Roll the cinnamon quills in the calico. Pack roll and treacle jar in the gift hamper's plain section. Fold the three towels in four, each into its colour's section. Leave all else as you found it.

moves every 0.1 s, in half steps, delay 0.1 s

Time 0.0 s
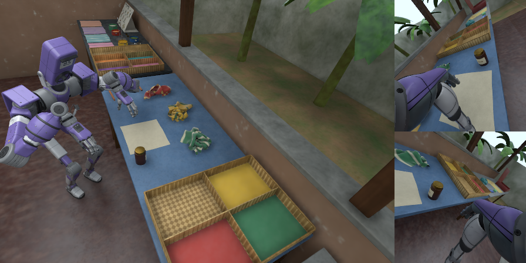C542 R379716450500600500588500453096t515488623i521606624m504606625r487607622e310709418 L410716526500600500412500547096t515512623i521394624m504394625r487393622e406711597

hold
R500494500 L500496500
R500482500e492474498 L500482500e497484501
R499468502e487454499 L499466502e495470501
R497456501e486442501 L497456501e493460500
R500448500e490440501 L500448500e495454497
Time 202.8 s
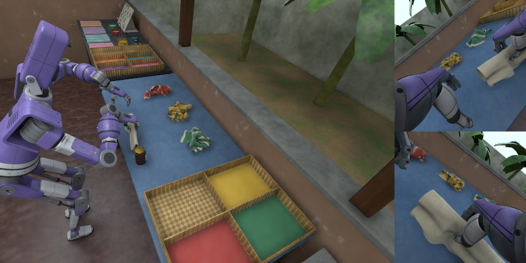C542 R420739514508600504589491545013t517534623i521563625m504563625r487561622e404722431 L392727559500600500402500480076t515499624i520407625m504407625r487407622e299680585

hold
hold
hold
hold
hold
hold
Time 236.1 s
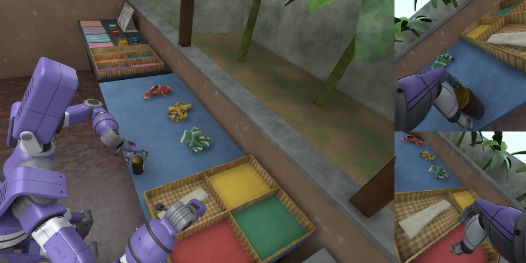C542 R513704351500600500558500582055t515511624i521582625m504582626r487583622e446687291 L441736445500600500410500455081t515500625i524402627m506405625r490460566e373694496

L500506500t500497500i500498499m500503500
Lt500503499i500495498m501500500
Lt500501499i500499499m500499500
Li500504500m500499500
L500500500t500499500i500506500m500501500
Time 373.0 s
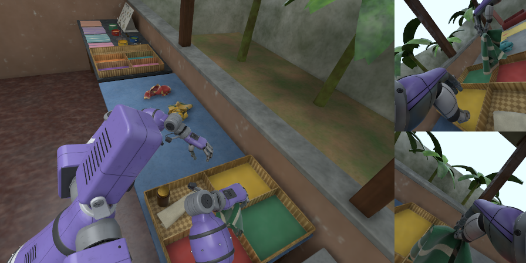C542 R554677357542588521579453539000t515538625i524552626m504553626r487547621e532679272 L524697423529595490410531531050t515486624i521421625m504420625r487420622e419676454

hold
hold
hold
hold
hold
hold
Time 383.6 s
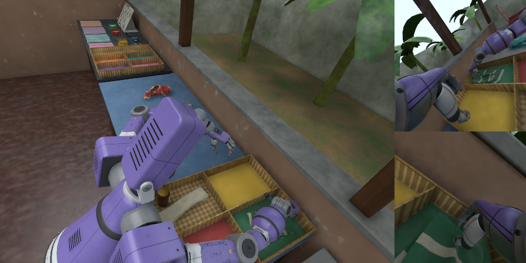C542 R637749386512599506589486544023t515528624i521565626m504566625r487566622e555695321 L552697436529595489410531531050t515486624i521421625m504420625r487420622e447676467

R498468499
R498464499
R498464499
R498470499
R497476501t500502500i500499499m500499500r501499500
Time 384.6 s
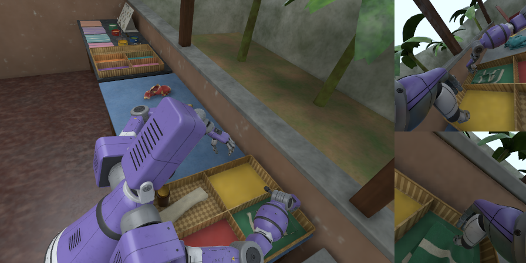C542 R632737386512599506589487544019t515530624i521564625m504565625r487564622e557693314 L552697436529595489410531531050t515486624i521421625m504420625r487420622e447676467

R449496512497500505500t500502500i500498500m500499500r500497500
R453494509499500506500t499496502i500501501m500500501r500498500
R458496508499500506500t500501501i500497500m500496500r500497500
R468498507t500501500i500499500m500499500
R479500504498500503500t501509498i500495499m500497499
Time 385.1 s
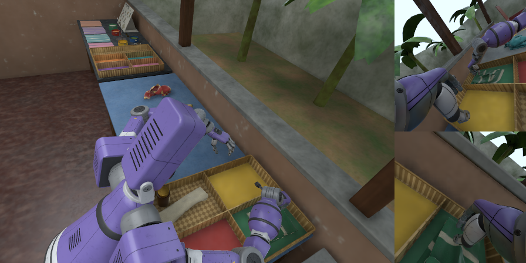C542 R619736389507600504590492544014t515532624i521561625m504562625r488561622e557695310 L552697436529595489410531531050t515486624i521421625m504420625r487420622e447676467

R490500501t500501500i500499500m501500500
Rt500506499i500497499m500498500
Rt499498501i500501501m500499501
Rt500502500i500499500m500499500
R500502500t500497501i500501501
R498506499499502502500
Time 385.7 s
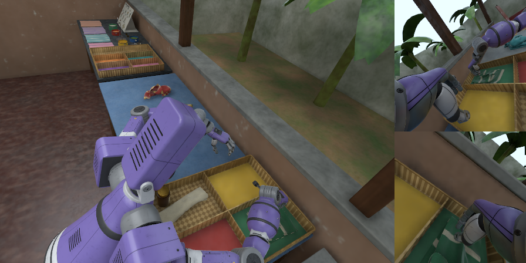C542 R617736389506600503590493544007t515536624i521558625m504560625r488560622e557695310 L552697436529595489410531531050t515486624i521421625m504420625r487420622e447676467

R498514499498504503500i500501500r500501500
R498524499498508503500
R497532498499512506500
R495536497498514508500
R495538497498514508500t500499500i500501500m500501500
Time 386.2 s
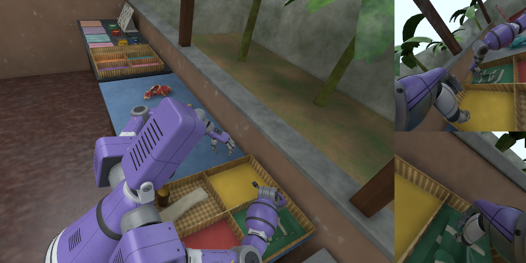C542 R617741389502600502593497537010t515534624i521559625m504560625r488561622e557697312 L552697436529595489410531531050t515486624i521421625m504420625r487420622e447676467

R493540496496514507500
R493536496496512507500
R493526496498510508500
R493516496499506506500t500497500i500503500m500503500r500503500
R493510496498504503500t500496500i500504500r500504500
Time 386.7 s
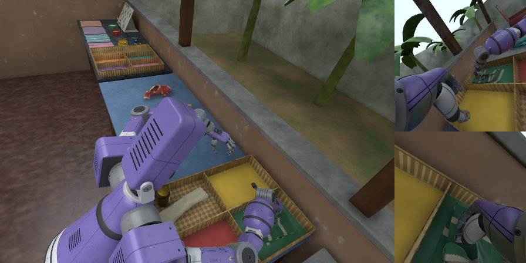C542 R615750387495600499596505527011t515533624i521560625m504561625r488561622e555700316 L552697436529595489410531531050t515486624i521421625m504420625r487420622e447676467

R495504497t500497500i500503500r500503500
R494500499499500502500t500495500i500505500m500505500r500505500
R492498498t500497500i500502500m500503500r500502500
R492498498t500493500i500507500m500507500r500507500
R492500498t500498500i500502500m500502500r500502500
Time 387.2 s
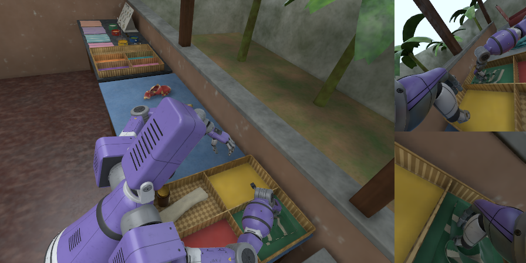C542 R613751387494600498596506526023t515528624i521566625m504566625r488566622e555700315 L552697436529595489410531531050t515486624i521421625m504420625r487420622e447676467

R492500498t500493500i500507500m500507500r500507500
R492500498t500498500i500502500m500502500r500502500
R492500498t500493500i500507500m500507500r500507500
R492498498t500498500i500502500m500501500r500502500
R492498498t500493500i500507500m500506500r500507500e503496490
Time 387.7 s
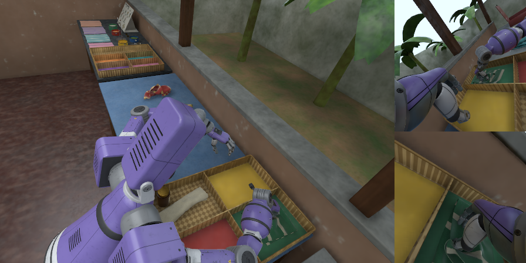C542 R610751386494600498596506526037t515521624i521574625m504574625r488574622e554701313 L552697436529595489410531531050t515486624i521421625m504420625r487420622e447676467

R492500498501500498500t500498500i500501500m500501500r500501500
R492500498t500493500i500506500m500507500r500506500
R489502498501500498500t500498500i500501500m500502500r500501500
R489500498t500493500i500507500m500507500r500507500
R490500497499500497500t500498500i500502500m500501500r500502500
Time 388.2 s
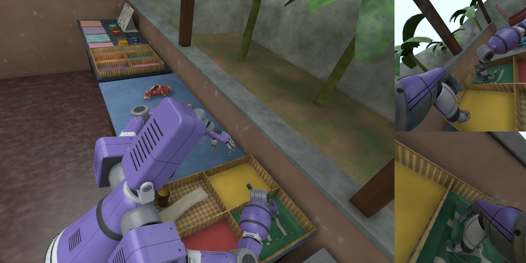C542 R608751386495600499596505526049t515515624i521579625m504579625r487580622e555701311 L552697436529595489410531531050t515486624i521421625m504420625r487420622e447676467

R492500498t500493500i500507500m500506500r500507500
R492502498t500498500i500501500m500501500r500501500
R489500498t500493500i500506500m500507500r500506500
R489500498t501497500i500501500m500502500r500501500
R489500498501500498500t501491500i500507500m500507500r500507500
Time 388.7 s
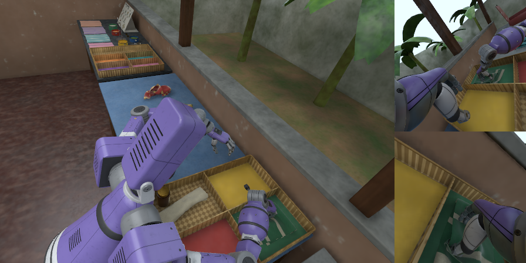C542 R605751385496600499596504526063t514508625i521586625m504587625r487587622e554702309 L552697436529595489410531531050t515486624i521421625m504420625r487420622e447676467

R490500497t501495500i500502500m500502500r500502500
R493500496t501489499i500507500m500507500r500507500
R494500499t500496500i500503500m500503500r500503500
R494500499t500493500i500508500m500508500r500508500
Rt500492500i500508500m500511500r500510500
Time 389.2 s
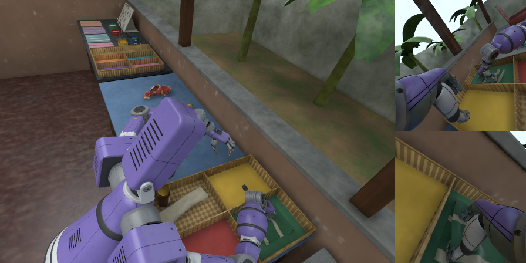C542 R604751384497600499596503526078t515499624i521592626m504593625r487593622e554703307 L552697436529595489410531531050t515486624i521421625m504420625r487420622e447676467

R498500499t500489499i500512499m500513500r500513499
Rr500508499
Ri500505499r500505500
hold
hold
R499500502500502500500
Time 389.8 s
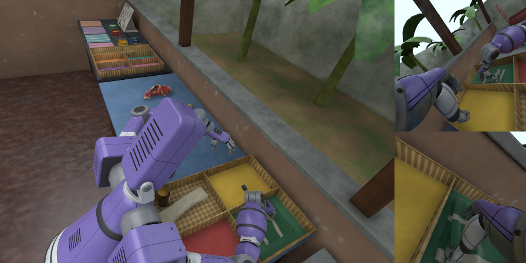C542 R603751384497600499596503526096t515488623i521606624m504606625r487607622e554703307 L552697436529595489410531531050t515486624i521421625m504420625r487420622e447676467

R499500502500506500500
R500502504500508500500
R499502506500512500500
R500500507500514500500
R500500507500514500500
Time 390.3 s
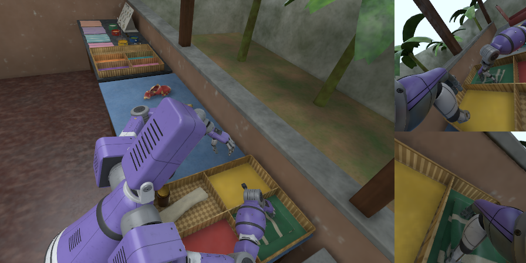C542 R603751385497600499598503518096t515488623i521606624m504606625r487607622e554704310 L552697436529595489410531531050t515486624i521421625m504420625r487420622e447676467

R499500506499514502500
R499500506499512502500
R499500506500510500500
R500500504500506500500
R499500502500504500500
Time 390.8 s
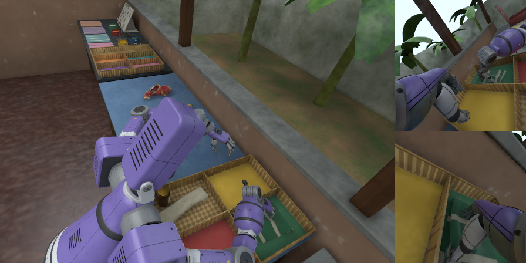C542 R603751387496600500600504508096t515488623i521606624m504606625r487607622e553704314 L552697436529595489410531531050t515486624i521421625m504420625r487420622e447676467

hold
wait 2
R500498500
R499494502
R497490501
R497486501
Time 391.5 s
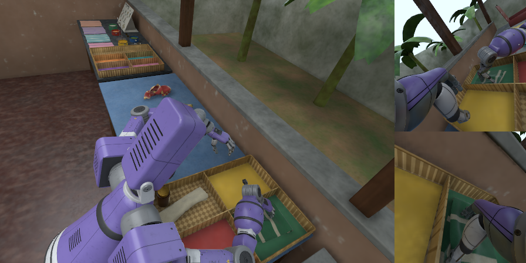C542 R603750387496600500600504507096t515488623i521606624m504606625r487607622e553704314 L552697436529595489410531531050t515486624i521421625m504420625r487420622e447676467

R497482501
R496480500t500503501i500497501m500497500r500497500
R493472496501498498500r500496500
R492464493500496496500t500506501r500497500e510484483
R489452487500492496500i500497500m500495500r500496500
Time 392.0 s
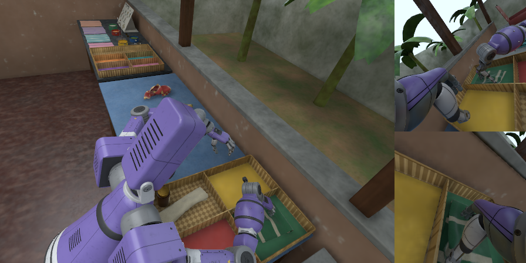C542 R601745387497600500600503508096t515490624i521603625m504604625r487605622e554702313 L552697436529595489410531531050t515486624i521421625m504420625r487420622e447676467

R485442482501490494500t500506500m500495500r500496500
R483434478501490491500t500505500m500495500
R483430478502488489500t500506500i500499498m500495500r500494500
R483428478502486489500t500505500i500497498m500495500r500496500
R481428477502486489500t500506500i500501499m500495500r500494500e510472464
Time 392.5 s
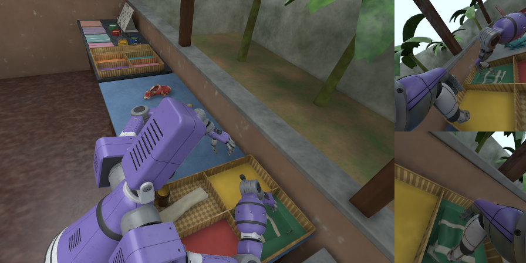C542 R598729382505600501599495516083t515499624i521596627m504598625r487599622e557698304 L552697436529595489410531531050t515486624i521421625m504420625r487420622e447676467

R482434480501488491500t500505500i500509499m500495500e509472468
R485446482501490494500t500506500m500495500r500494500e506478474
R491460488501492494500t500506500m500495500r500491500
R495474493500494496500m500495500r500496500
R498488496m500495500r500496500
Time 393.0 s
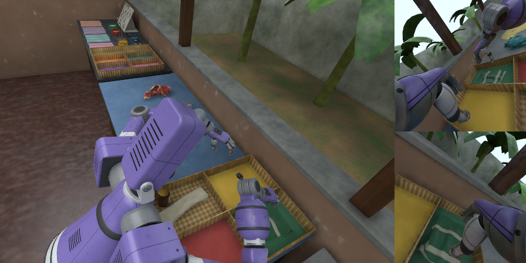C542 R594714377513599504595487527074t515507624i521603625m504590625r487590622e559692297 L552697436529595489410531531050t515486624i521421625m504420625r487420622e447676467

Rt500503500i500498501m500499500r500504500
Rt500510500i500494502m500498500r500503500
Rt499500500i500496500r500498500
Rt500498500i500492500
Ri500491499
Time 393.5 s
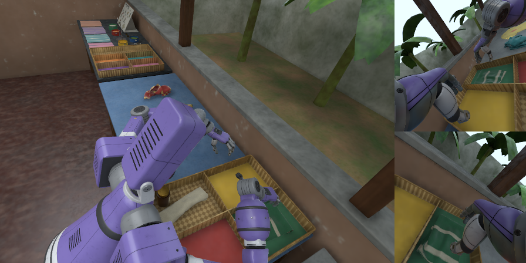C542 R594712377514599504595486528062t515515624i521599626m504585625r487589622e559691296 L552697436529595489410531531050t515486624i521421625m504420625r487420622e447676467

Ri500490499
Rt500501500i500499500
Rt500508500i500500501m500497500 B499500500
Rt500499500i500496500m500499500 B491503500
Rt500503500i500495500 B478509500
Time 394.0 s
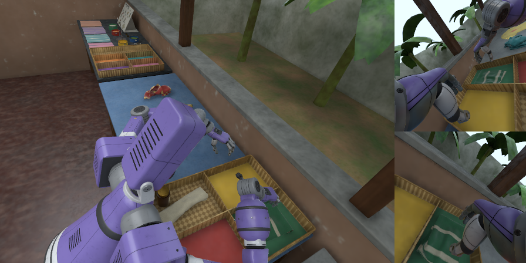C542 R594712377513599504595486528060t515512624i521591626m504584625r487585622e559691296 L552697436529595489410531531050t515486624i521421625m504420625r487420622e447676467

Rt500495500i500495499m500501500 B463515500
B453519500
B450520500
B453518499
B463514499
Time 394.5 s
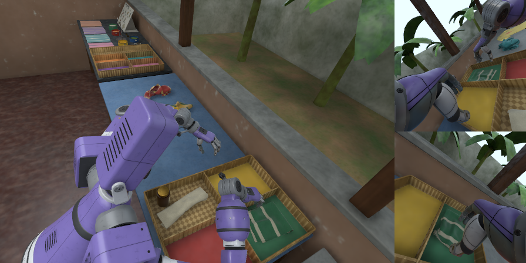C542 R573712375514599504595486528059t515510624i521584625m504584625r487585622e538691295 L531697434529595489410531531050t515486624i521421625m504420625r487420622e426676465

B477509500
R507504500
B500503500
B502506500
B501511500
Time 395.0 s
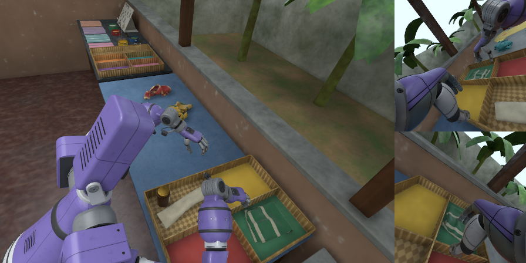C542 R561712374514599504595486528059t515510624i521584625m504584625r487585622e526691294 L519697433529595489410531531050t515486624i521421625m504420625r487420622e414676464

B500515500
B499520500
B499523500
B500527500
B500529500
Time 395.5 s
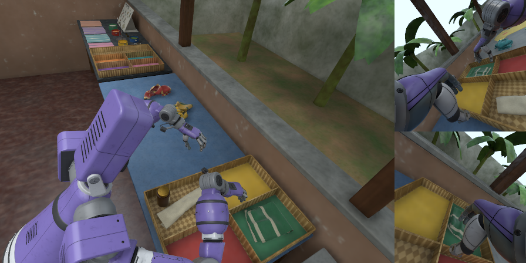C542 R558712382513599504595486528059t515510624i521584625m504584625r487585622e523691301 L516697441529595489410531531050t515486624i521421625m504420625r487420622e411676472

B500531500
B500534500
B500536500
B500537500
B500538500
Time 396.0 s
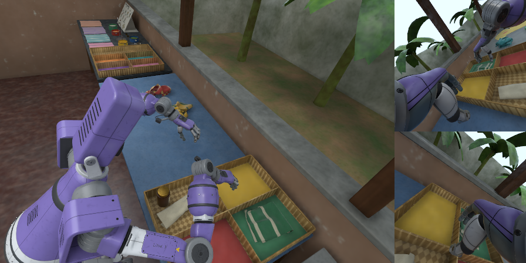C542 R550712398514599504595486528059t515510624i521584625m504584625r487585622e515691317 L508697457529595489410531531050t515486624i521421625m504420625r487420622e403676488

B500539500
B500539500
B500538500
B500538500
B500536500
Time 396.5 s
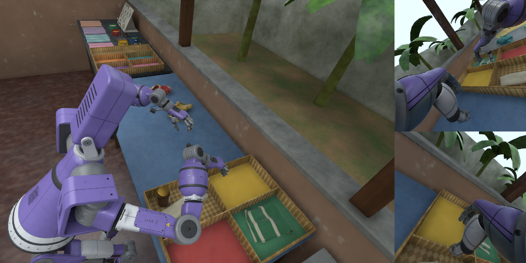C542 R541712416514599504595486528059t515510624i521584625m504584625r487585622e506691335 L499697475529595489410531531050t515486624i521421625m504420625r487420622e394676506

B500534500
B500532499
B500529499
B500526500
B500524500
